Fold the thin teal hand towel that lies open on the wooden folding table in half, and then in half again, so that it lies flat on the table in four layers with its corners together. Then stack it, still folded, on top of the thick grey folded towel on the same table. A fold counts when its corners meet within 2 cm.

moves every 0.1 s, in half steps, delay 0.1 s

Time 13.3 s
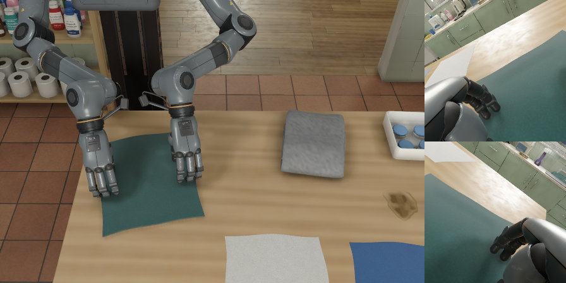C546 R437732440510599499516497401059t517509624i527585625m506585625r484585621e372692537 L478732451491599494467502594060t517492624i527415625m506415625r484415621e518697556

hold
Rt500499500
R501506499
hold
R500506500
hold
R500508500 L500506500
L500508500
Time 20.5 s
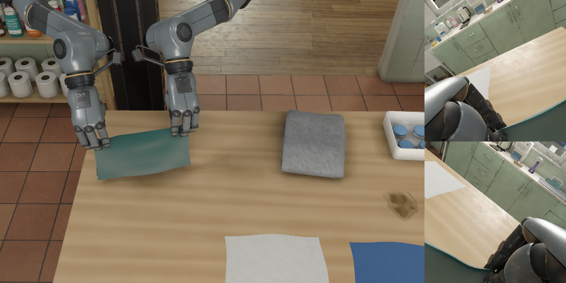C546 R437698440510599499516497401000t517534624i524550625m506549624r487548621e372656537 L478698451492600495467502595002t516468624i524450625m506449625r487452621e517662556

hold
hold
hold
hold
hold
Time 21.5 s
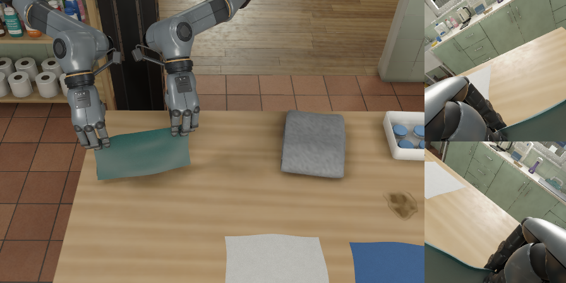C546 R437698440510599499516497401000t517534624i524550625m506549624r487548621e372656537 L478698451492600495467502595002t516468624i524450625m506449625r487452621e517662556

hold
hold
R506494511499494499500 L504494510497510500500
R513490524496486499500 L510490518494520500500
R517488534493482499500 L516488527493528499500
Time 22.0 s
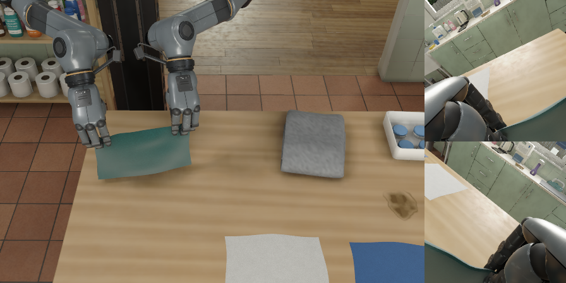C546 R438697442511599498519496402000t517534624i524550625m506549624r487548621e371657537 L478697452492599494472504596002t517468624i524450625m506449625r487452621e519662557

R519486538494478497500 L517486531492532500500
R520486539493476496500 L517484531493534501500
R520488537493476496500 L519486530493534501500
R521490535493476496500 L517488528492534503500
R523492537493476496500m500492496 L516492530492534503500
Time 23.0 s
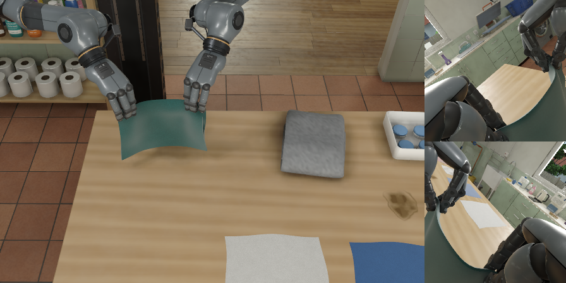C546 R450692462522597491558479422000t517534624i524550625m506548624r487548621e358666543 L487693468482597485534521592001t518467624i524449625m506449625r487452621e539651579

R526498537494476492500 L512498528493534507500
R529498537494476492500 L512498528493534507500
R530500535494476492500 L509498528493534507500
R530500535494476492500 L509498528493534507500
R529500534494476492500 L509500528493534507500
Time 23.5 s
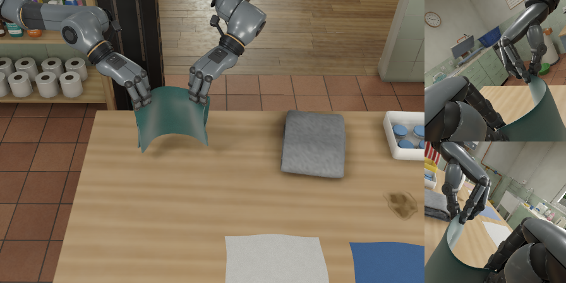C546 R459692472531595491573470438000t517534624i524550625m506548624r487548621e356668545 L489692475472595485559530575001t519467624i524449625m506450625r487453621e543645584

R530498535496476490500 L509498528494536509500
R530498535496476490500 L506498528496536510500
R531498534496476490500 L506500528497536509500
R534498534496474490500 L506500528497534509500e491514489
R534498534497474492500 L504500530497534509500
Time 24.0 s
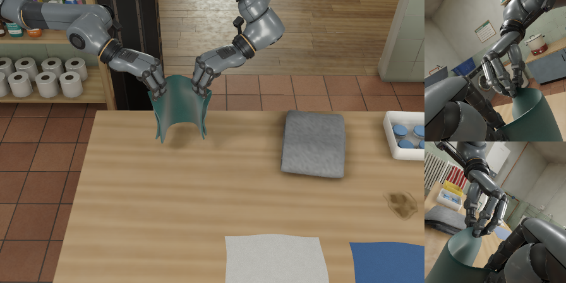C546 R467692482541591494582460458000t517535624i524550625m506548624r487548621e355668545 L491692483460591490577539550001t519467624i524449625m506450625r487453621e541651585

R533498532499476490500e506486489 L506500528497536509500
R531502531499478490500 L503500525499534510500
R526510528499478490500 L500506517499532510500
R509530520499484493500 L490522493500522506500
R492550509 L479536468501512501500
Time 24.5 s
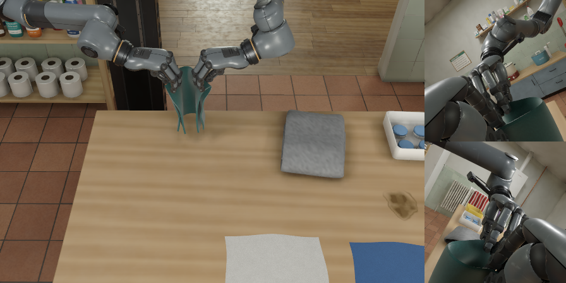C546 R476693491549587502585452477000t517535624i524550625m506548624r487548621e357666543 L491693490451587501585548524001t520466624i524448625m506450625r487453621e538655580

R472558503500498497500 L463536463501504499500
R456554502500498494500 L453528473501500496500
R446550503499500493500 L448522488500500492500
R445546505497500494500 L445518496501500490500
R443544503496500496500 L442518502499498490500
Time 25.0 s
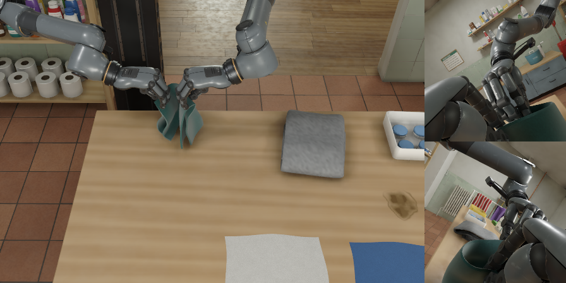C546 R466708492553585502583448479000t517535624i524550625m506548624r487548621e352672549 L480701483454589504587544521001t520467625i524448625m506451624r487453621e530660570

R443544500496502496500 L443520503499496490500e500502503
R443546500496502496500 L445522507499498490500
R446544503496502496500 L446522509497498489500
R446544503496504499500 L445526513497498489500
R448546502494504500500 L445526516496498490500
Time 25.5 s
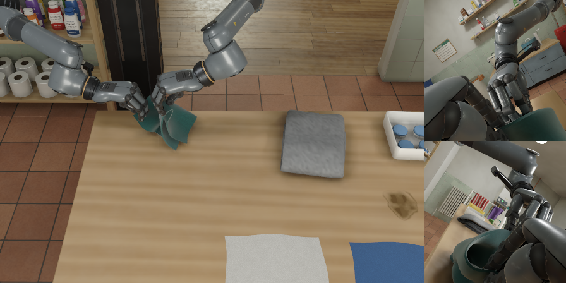C546 R451720492557582497580444480000t517535624i524550625m506548624r487548621e344679558 L465707484463593502591535523001t520467625i524448625m506451624r487453621e529662570

R452542500494502500500 L449526520496498490500
R458538500496502501500 L458524520496498490500
R476524502 L476516513
R493508501
hold
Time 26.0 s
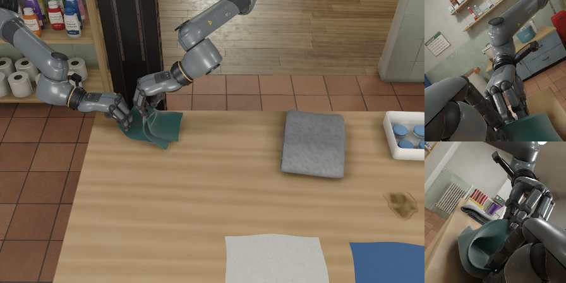C546 R441729492557582493580443480000t517535624i524550625m506548624r487548621e341682565 L454713488470595499593529523001t520467625i524449625m506451624r487453621e528664571

hold
hold
R516476498503500503500e494486483 L517484506501500507500
R530454498506498506500e496474468 L535470510502502516500
R540444500507496507500e503472463 L545464511502502518500
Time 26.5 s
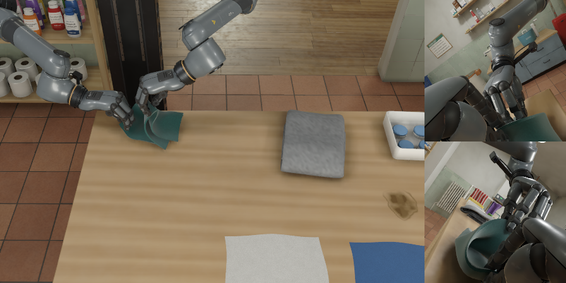C546 R443726492555583494581445480000t517535624i524550625m506548624r487548621e340681563 L457711489466594499592533523001t520467625i524448625m506451624r487453621e529664572

R542444500509496506500e508472463 L548466511504504518500
R541442498509496506500 L547464510504504518500
R540444497509496506500 L545466508503504517500
R545448500 L547470507503502511500
R550452501501498501500 L548474502
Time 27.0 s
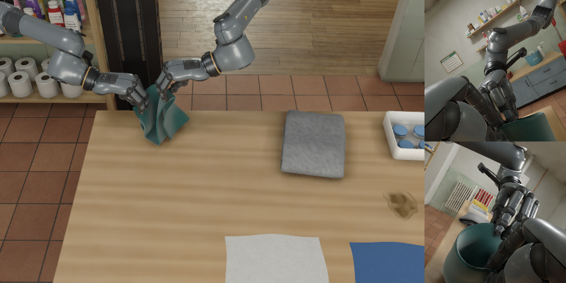C546 R454711491550586503585451479000t517535624i524550625m506548624r487548621e343673553 L469701492452587502586547522001t520466624i524448625m506451624r487453621e533662578

R552454501 L550476501500502503500e514482503
R554456500 L552480501
R554456500 L551480500
R552456498 L552480498
R551462500 L548482494
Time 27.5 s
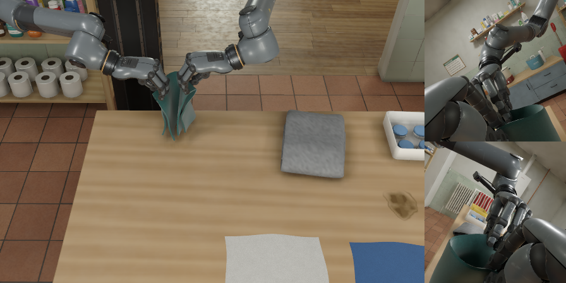C546 R468698491550587504585452479000t517535624i524550625m506548624r487548621e351669546 L483695492450587503585548521001t520466624i524448625m506451624r487453621e536659579

R544476501 L542488486
R520512500 L517506469
R492546500 L486524458
R466556500499500496500 L460526464501500496500
R450550499499500493500 L449520478501498493500
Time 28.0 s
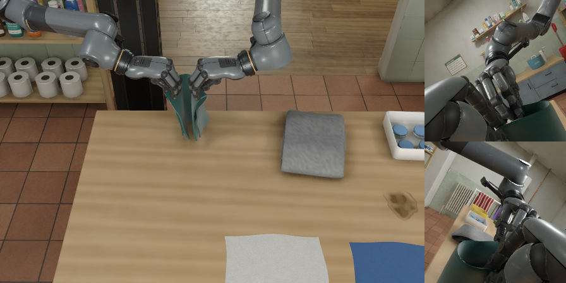C546 R474701492550587503585452479000t517535624i524550625m506548624r487548621e357668545 L488697485450587503585548521001t520466624i524448625m506451624r487453621e533658573

R445544502499500493500 L445516490500498492500e491502489
R445544505497502494500 L445516499500500492500
R446542503496502496500 L448520505499500490500
R448544502496502496500 L446524506499498490500
R446544500496502496500 L443526506499496490500
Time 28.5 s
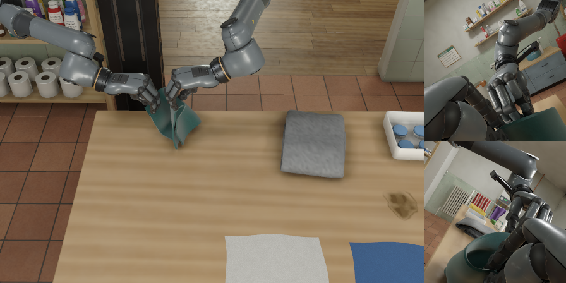C546 R459713492555584500582446480000t517535624i524550625m506548624r487548621e348675553 L473702483458591504589541522001t520467625i524448625m506451624r487453621e530660569

R445544502496502496500e475514528 L445524507496498490500
R446542500494502497500 L448526513496498490500
R449544503494502500500 L446530517496498490500
R453542502496504501500 L452532520496498490500
R460536500496504501500 L461528520497498492500
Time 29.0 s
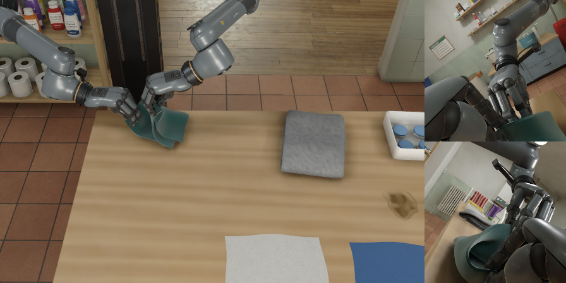C546 R445725492557582495580443480000t517535624i524550625m506548624r487548621e342680561 L459710486467594500592532523001t520467625i524448625m506451624r487453621e528663570

R477522500 L476516513497498494500
R493508501
hold
hold
R497500500t504534485 L500500500
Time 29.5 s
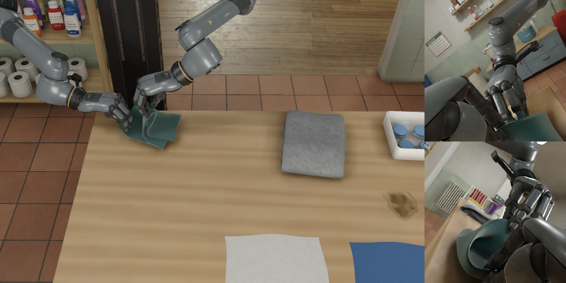C546 R441729492556582493580443480000t517535624i524550625m506548624r487548621e340682564 L454713488470595498593530523001t520467625i524448625m506451624r487453621e528664571

R493500501t503526489i499487494m500498497r500504500
R494500500t501509497i500504500m500508500r499508500
Rt500495500i501513500m500512500r498520502
Rt500492500i501512499m500515501r499515500
Rt500490501i501514499m500513501r499508499
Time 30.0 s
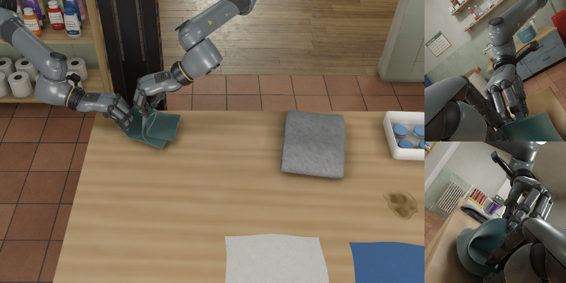C546 R440729492556582493580443480007t517534623i524558625m506558624r486562622e340682565 L454713488470595498593530523001t520467625i524448625m506451624r487453621e528664571

R499498501t500495500i501507500m500507501r500502499
R493496501i500502500m500501500
R483494500m500499500
R463488497 L497500500501502496500
R445482493 L493502501503506491500
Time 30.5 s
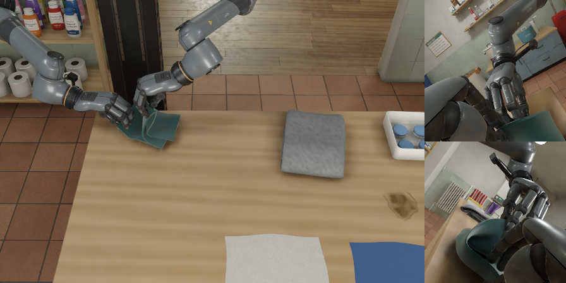C546 R437728492556582493580443480022t517527623i525567624m506566624r486566621e338681565 L454713488470595498593529523001t520467625i524448625m506451624r487453621e528664571

R431480485 L484502502501510484500
R426480478e467484502 L479504502501516476500
R430484471497498497500e480486494 L476506502501518470500e481478453
R442490465496494496500 L476508502503520469500
R452496464497492494500 L475508503501520467500
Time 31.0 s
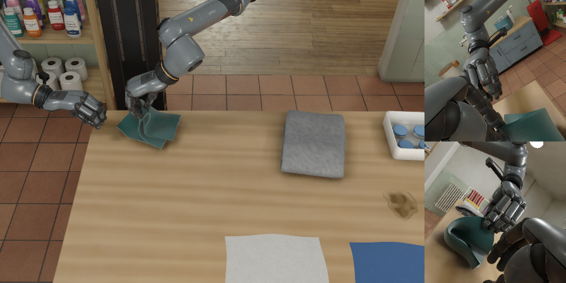C546 R419723486557581492579442482022t517527623i525566624m506566624r486566621e330678567 L450714488490599503599509511000t520467625i524449625m506451624r487453621e525661564

R459496465497492494500 L475512503498520467500
R469494466496494493500 L475514503497520469500
R476496468497494494500 L473516504497520469500
R486496472497494494500 L472520506494520469500
R491496475497496497500 L475522506494520469500
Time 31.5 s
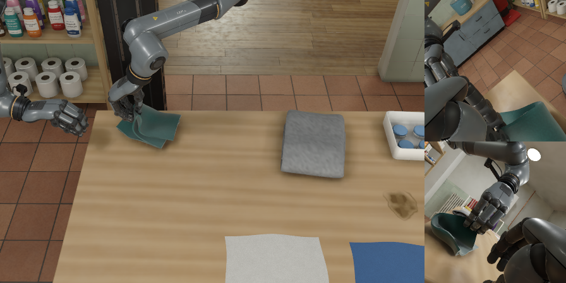C546 R410722476563578494577437489022t517527623i525566624m506566624r486566621e335676560 L444718489521598501598479492000t520467625i524449625m506452624r487453621e516658552

R496498479497496497500 L477524506494520472500
R498496482 L479524504493520473500
R503498486499498499500 L479522504493518476500
R501498490500498497500 L482520504493514479500
R501498493 L484518504493512484500
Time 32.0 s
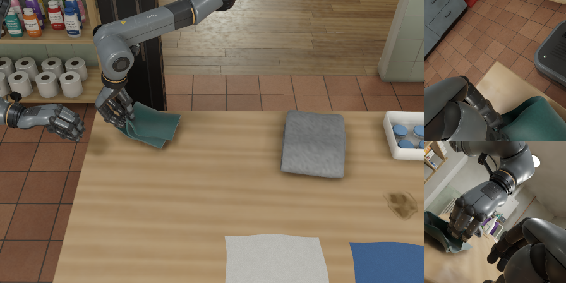C546 R409721471565576494575434493022t517527623i525566624m506566624r486566621e341673554 L439725490544589489586455477000t520467625i524449625m506452624r487453621e504657544

R500498494 L489512503494510489500
L494506503
L499502501
L501500501500500500500
hold
L500500500
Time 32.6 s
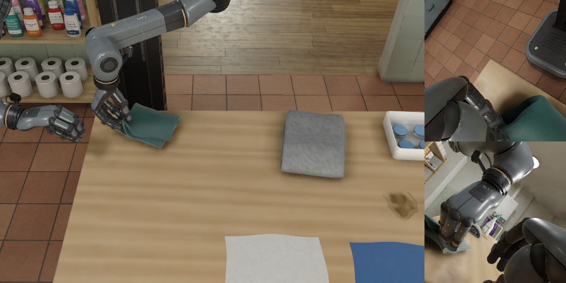C546 R409721470566575494575434493022t517527623i525566624m506566624r486566621e343672552 L437727490549585484581448474000t520467625i524449625m506452624r487453621e500657543

Lt501471488i499515493m500503497r500496500
Lt498488495i500500498m500493500r499492500
Lt497502499i501488501m500487501r499488500
Lt497505499i501488499m500486501r499486501
Lt498507501i501490499m500489501r499491500
Lt499504500i500496499m500495500
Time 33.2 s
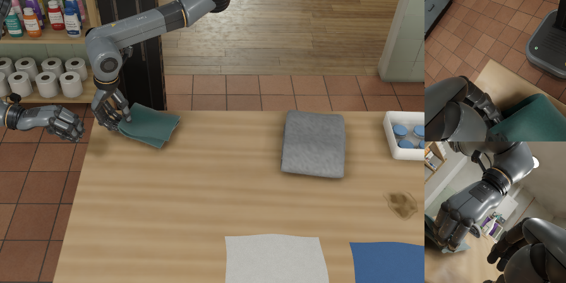C546 R409721470566575494575434492022t517527623i525566624m506566624r486566621e343672552 L437727490549585484581448474014t517468623i525438625m506438624r486438621e500657543

Lm500499500
R500500500 Li500501500m500501500
hold
Lm500501500
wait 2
L476486510r500499500
L455470520501498504500t500504500i500496500m500496500r500496500
L465452519504492516500
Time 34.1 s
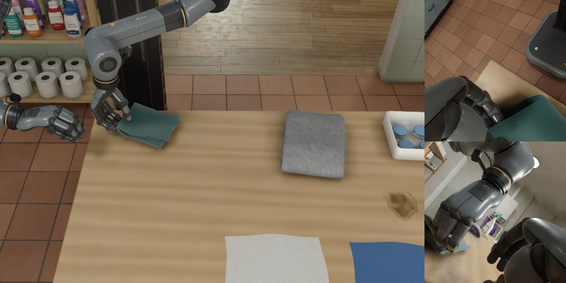C546 R409721470566575494575434492022t517527623i525566624m506566624r486566621e343672552 L435726491549585484581448474018t516471623i525436624m506436625r486436621e499657542

L487444510507488527500
L511450503509486531500t500504500i500497500m500497500r500496500
L528462497510486532500i500497500m500497500
L542474491507486532500t500503500i500497500m500497500r500497500
L552484487507486532500t500503500i500497500m500497500r500498500
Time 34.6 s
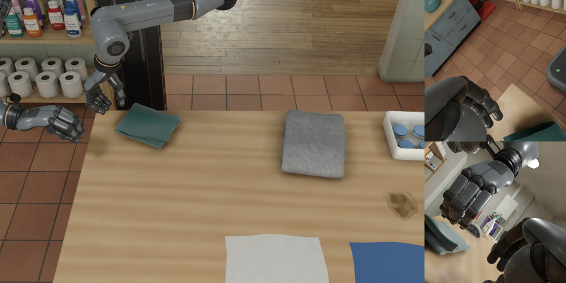C546 R409721470566575494575434492022t517527623i525566624m506566624r486566621e343672552 L432713493529595493593470480029t516476623i526430624m506430625r485430621e508657546

L556490488507486532500r500498500e555500541
L559492488504486532500t500503500i500498500m500498500r500497500
L561490487502486533500r500498500
L559492488503488531500i500498500m500498500r500498500
L559494488503488531500
